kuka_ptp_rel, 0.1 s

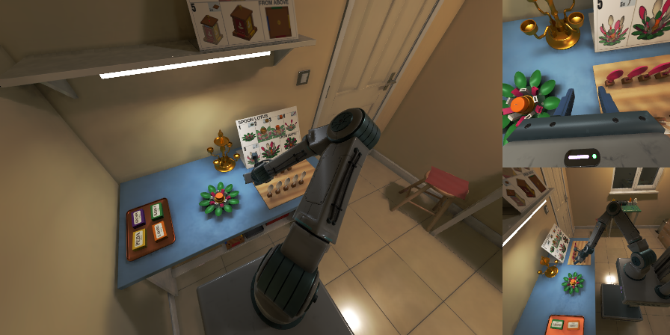R joints 61 56 49 127 -146 31 -73, 558 -136 914, 61 -2 -79, -4 -100 0, 45. Torso joints 615. Base. Camera -3 117 1628, 63 -28 -72, -41 -91 0

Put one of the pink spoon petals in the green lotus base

PTP_REL {A1 3.45, A2 2.55, A3 1.54, A4 -1.26, A5 -0.64, A6 -0.56, A7 -4.24}
